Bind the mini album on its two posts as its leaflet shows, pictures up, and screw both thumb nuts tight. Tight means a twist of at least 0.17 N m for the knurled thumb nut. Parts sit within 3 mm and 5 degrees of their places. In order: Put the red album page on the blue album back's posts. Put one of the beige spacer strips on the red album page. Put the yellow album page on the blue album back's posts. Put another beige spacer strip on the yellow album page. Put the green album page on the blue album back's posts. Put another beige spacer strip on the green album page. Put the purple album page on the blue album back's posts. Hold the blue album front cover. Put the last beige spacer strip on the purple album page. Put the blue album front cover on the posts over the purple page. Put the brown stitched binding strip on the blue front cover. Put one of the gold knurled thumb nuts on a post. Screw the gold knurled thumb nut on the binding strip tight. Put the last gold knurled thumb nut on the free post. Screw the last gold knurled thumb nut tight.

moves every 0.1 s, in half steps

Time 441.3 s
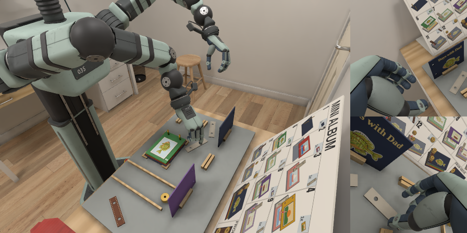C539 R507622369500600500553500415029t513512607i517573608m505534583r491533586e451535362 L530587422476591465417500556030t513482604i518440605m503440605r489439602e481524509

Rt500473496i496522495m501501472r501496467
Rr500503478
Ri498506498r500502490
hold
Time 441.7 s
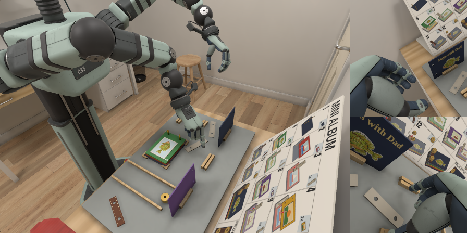C539 R507622369500600500553500415058t513491603i513586605m505537562r492534557e451535362 L530587423476591465417500556030t513482604i518440605m503440605r489439602e481524509

Rr500500498
R497500499t500506501i500498500
R497504499t500509499i500494501
R497508499t500511495i500491498
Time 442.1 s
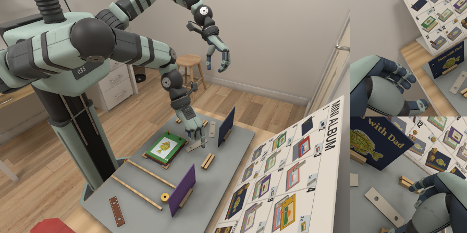C539 R507622369500600500553500415050t513498603i513583605m505537562r492534555e451536362 L530587422476591465417500556030t513482604i518440605m503440605r489439602e481524509

R497512499t500511489i500490493
R499516498t500511488i500490489
R499518498t500511492i500491489
R499518498t501510496i501491493
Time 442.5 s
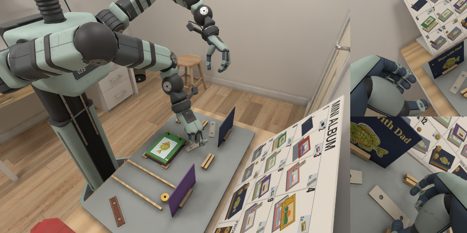C539 R507626369500600500553500415028t513512591i513569593m505537562r492534555e452538363 L530587422476591465417500556030t513482604i518440605m503440605r489439602e481524509

R500520500t500503498i501491497
R500522500499500498500t500503499i500497499
R502520499i500499500
R501516497i500498500m500500499r500500499
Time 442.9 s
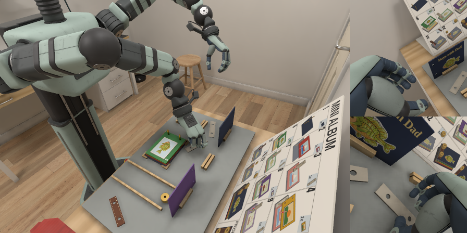C539 R508631369500600500553500415022t513516590i514564591m505537562r492534555e453541364 L530587423476591465417500556030t513482604i518440605m503440605r489439602e481524509

R499516498t500498500i500499500m499500500r500499500
R497516499t501501500i500498500r500500501
R496514500t500501500i500498500r499500500
R496510497t500499500i500499500r500501500
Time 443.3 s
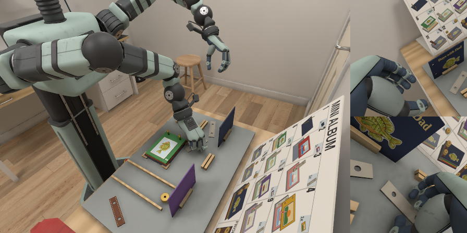C539 R508634369501600500553499415020t513516590i514561591m505537562r491534555e453544364 L530587422476591465417500556030t513482604i518440605m503440605r489439602e481524509

R496506497t500499500m501500500
Rt501501500i500501501
Rt500501500i500499500
Rt500504500i500496500m500500498r500500498
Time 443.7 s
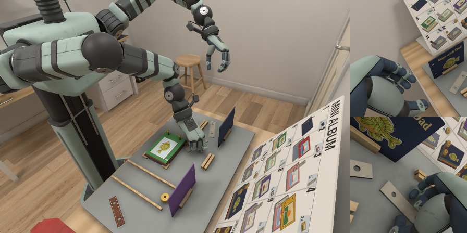C539 R508634369501600500553499415019t514517590i514561590m505537562r492534555e453544364 L530587423476591465417500556030t513482604i518440605m503440605r489439602e481524508

Rm500500497
Rr500500498
Rt500503500i500497500m500500497r500500498
Rt500503500r500500498
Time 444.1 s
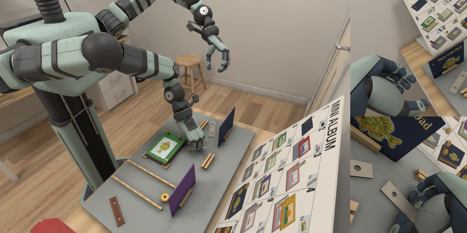C539 R508634369501600500553499415014t513520589i515556590m505537558r492534553e453544364 L530587423476591465417500556030t513482604i518440605m503440605r489439602e481524508

Rt500503500i500497500m500500497r500500498
Rt501503500r500500498
Rt501503500i500498500m500500497r500500498
Rt501503500i500498500r500500498
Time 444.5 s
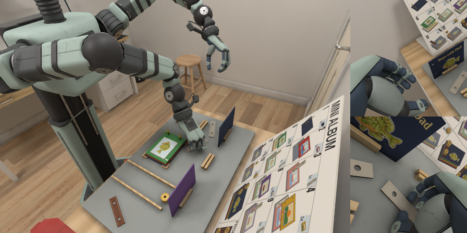C539 R508634369501600500553500415009t514523589i515554590m505537555r492534550e453544364 L530587423476591465417500556030t513482604i518440605m503440605r489439602e481524508

Ri500498500r500501498
Rt500502500i500498500m500501499
Rt500502500i500497500
Rt500502500
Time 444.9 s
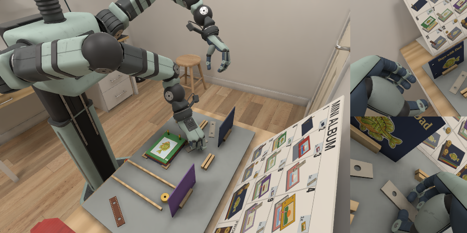C539 R508634369501600500553499415008t514524590i515553590m505538554r492535549e453544364 L530587423476591465417500556030t513482604i518440605m503440605r489439602e481524508

hold
hold
R496502500
R496498500
R496494500
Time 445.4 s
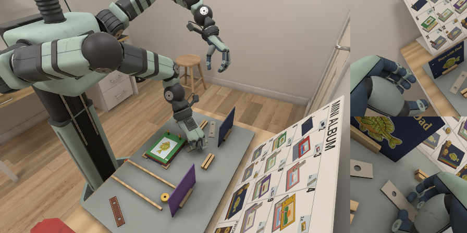C539 R508634369500600500553500415008t514524590i515553591m505538554r492535548e453544364 L530587422476591465417500556030t513482604i518440605m503440605r489439602e481524508

R496488500t501503499i501496499
R496482500
R495476498500498500500
R495474498501490502500
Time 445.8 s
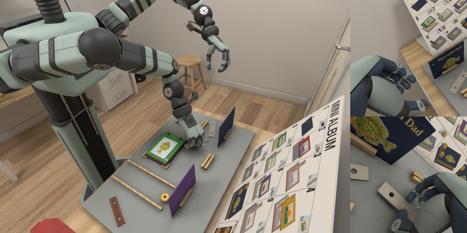C539 R508630369500600500554500416008t515524590i515553591m505538554r492535548e453541364 L530587423476591465417500556030t513482604i518440605m503440605r489439602e481524509

R493472499503480501500
R492468502503466501500
R487466502504456503500
R486468503506444504500
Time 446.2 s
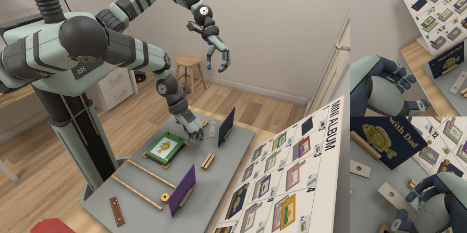C539 R506624370498600502574503433008t515524590i515553591m505538554r492535548e449533356 L530587422476591465417500556030t513482604i518440605m503440605r489439602e481524509

R487472504507436505500
R487474504506434504500
R485474505506434504500
R481476507507432505500
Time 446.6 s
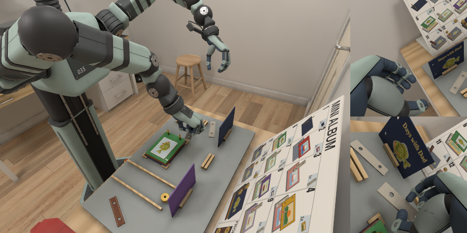C539 R504618371493600504597508476008t515524590i515553591m505538554r492535548e441526343 L530587422476591465417500556030t513482604i518440605m503440605r489439602e481524509

R478482509507432505500e460496437
R473488509508432503500
R471492510508432503500
R470494508506432504500
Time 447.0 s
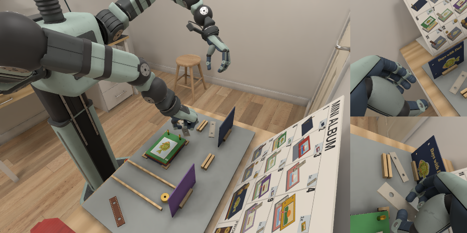C539 R498616373488599505596510525008t515524590i515553591m505538554r492535548e433525332 L530587422476591465417500556030t513482604i518440605m503440605r489439602e481524509

R470498511506432504500
R468498511506432504500
R470500511507434505500
R473504509504442505500
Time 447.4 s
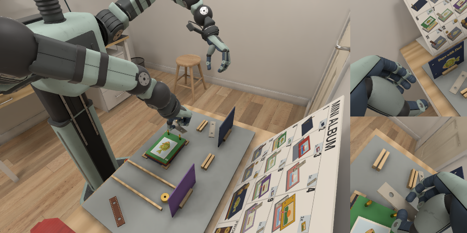C539 R492616375483599502573511567008t515524590i515553591m505538554r492535548e431526329 L530587422476591465417500556030t513482604i518440605m503440605r489439602e481524509

R477512507504452503500
R481516507504466503500t499504499i500496499
R487516506504480503500
R492516502501490502500
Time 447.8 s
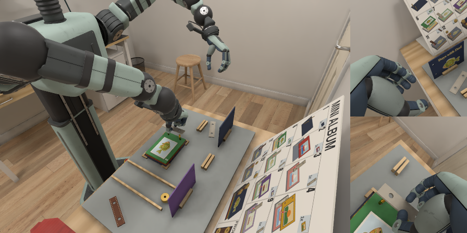C539 R489619377481598501556510582008t514524591i515553592m505538554r492535548e433528330 L530587422476591465417500556030t513482604i518440605m503440605r489439602e481524509

R496514500
hold
hold
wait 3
R500500500
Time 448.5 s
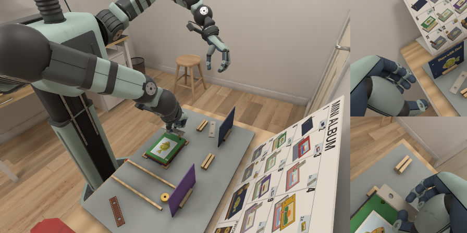C539 R489621377481598500556511582008t514524591i515553592m505538554r492535548e434529330 L530587422476591465417500556030t513482604i518440605m503440605r489439602e481524509

R502500499
hold
R497498499
hold
hold
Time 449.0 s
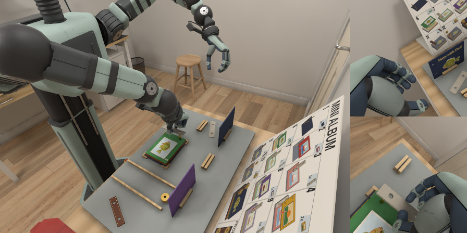C539 R490621377481598500556511582008t514524591i515553592m505538554r492535548e435529330 L530587422476591465417500556030t513482604i518440605m503440605r489439602e481524509

R496502500503500501500
R496508500504502503500
R496510502504502503500
R498510501504502503500e505520496
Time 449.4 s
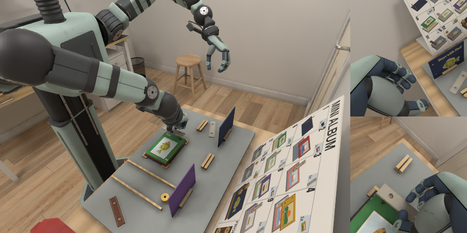C539 R489623377479598502556510582008t514524591i515553592m505538554r492535548e435531330 L530587422476591465417500556030t513482604i518440605m503440605r489439602e481524509

R498508501
R497506499i501495497
R497502499
R496502500
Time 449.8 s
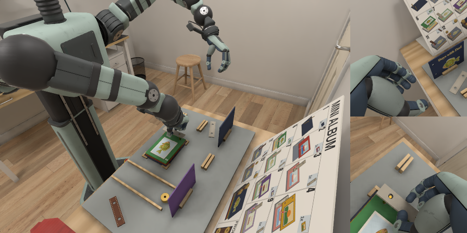C539 R489624378479598503557510582008t514524591i515552591m505538554r492535548e435533329 L530587422476591465417500556030t513482604i518440605m503440605r489439602e481524509

R496500502
R499500503
R499502503
R498502501
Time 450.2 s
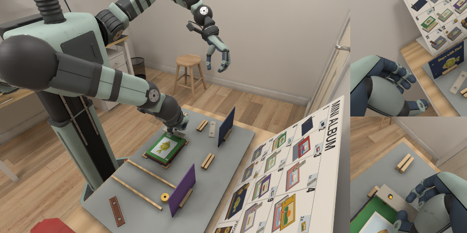C539 R489624378479598503557510582008t514524591i515552591m505538554r492535548e436533330 L530587422476591465417500556030t513482604i518440605m503440605r489439602e481524509

R497502499
R496502497
Ri501497499
hold
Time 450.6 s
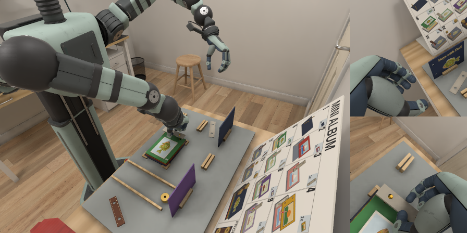C539 R489625378479598503557510582008t514524591i515552591m505538554r492535548e436533330 L530587422476591465417500556030t513482604i518440605m503440605r489439602e481524509

hold
R497504499
R497508499498502501500
R496512497496502500500
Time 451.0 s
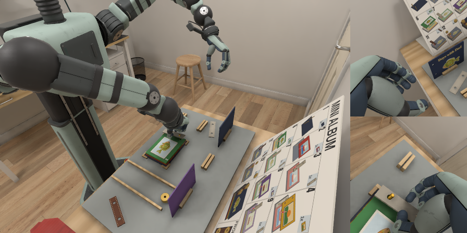C539 R489626378478598503557511581008t514524591i516552591m505538554r492535548e436534330 L530587422476591465417500556030t513482604i518440605m503440605r489439602e481524509

R496512497494502501500t501504498i500497499
R496512497t500501500i500499500
R497508499498502501500t500499500i500501500
hold
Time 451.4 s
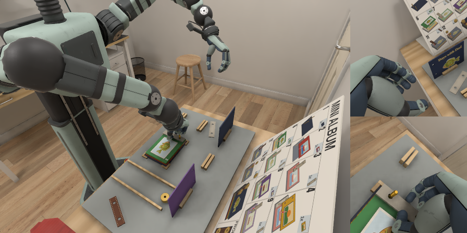C539 R489629377478597500558513580009t514524591i515552591m505538554r492535548e437535331 L530587423476591465417500556030t513482604i518440605m503440605r489439602e481524509

Rt500498500i500501500
Rt500496500i499505500m500499504r500499503
Rt500494500i499507500m500499506r500499504
Rt500496500i499506500m500499506r500499505
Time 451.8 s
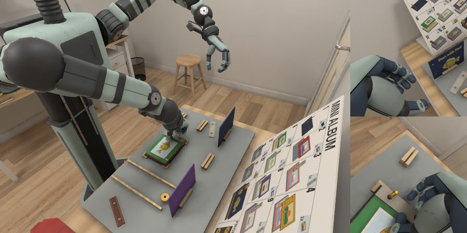C539 R489629377478597500558513580016t514519591i515558591m505537558r492534552e437535331 L530587422476591465417500556030t513482604i518440605m503440605r489439602e481524509

Ri499504500m500500504r500499504
R497496499m500500503 L495500494
R498492501r500500502 L491502482
R497482499500502500500r500500502 L487504464
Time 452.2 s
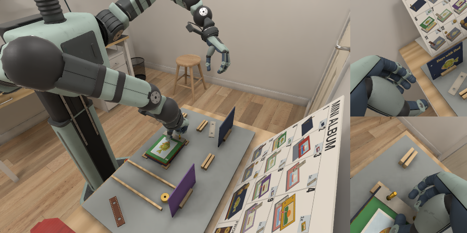C539 R489627378478597500558513580018t514518591i514561591m505536562r492534555e437534331 L529588420476590465417500556030t513482604i518440605m503440605r489439602e481524508

R495474494503508501500r500500501 L482504444
R488468488507520501500 L474508424499500498500
R479462484511532499500 L465510406e530492430
R470462475517546498500 L459512393499500498500e531494418
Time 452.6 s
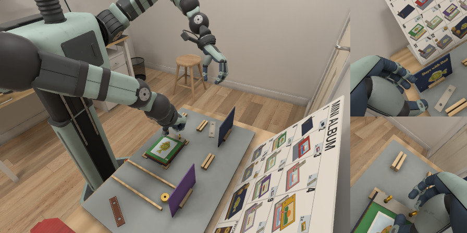C539 R487620375479597510571509569018t514518591i514561591m505536562r492534556e431531326 L524590403477591465417500556030t513482604i518440605m503440605r489439602e486521497

R463468465522560500500 L460512392
R456472459527570500500 L464512391499500498500
R453474459527574500500 L467512392
R454476460529574504500e399528440 L468514393498500496500
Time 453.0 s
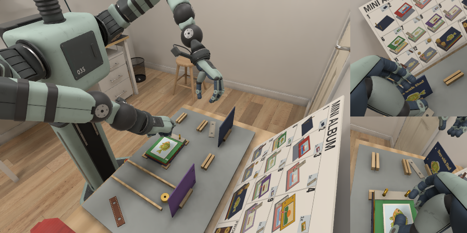C539 R478615368491593536597500526018t514518591i514561591m505536562r492534556e412532311 L517593380477591465417501556030t513482604i518440605m503440605r489439602e490520476

R456476461530572507500 L468514395
R456478459534568515500 L468516395
R456478459537564522500 L469514397497500499500
R456478459540562527500 L469514397
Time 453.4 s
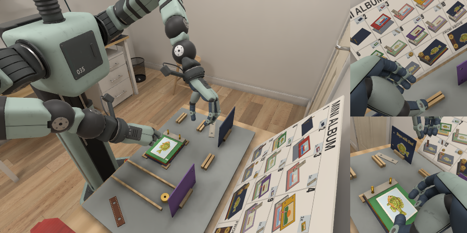C539 R469610360505580560597511478018t514518591i514561591m505536562r492534556e391537303 L510596358478591464417503556030t513482604i518440605m503440605r489439602e489522455

R456478461544560530500 L467514396e482536400
R456478464545558533500 L467516401499500498500
R456478464546554535500 L472518411
R456476466547550537500 L478518428498500496500
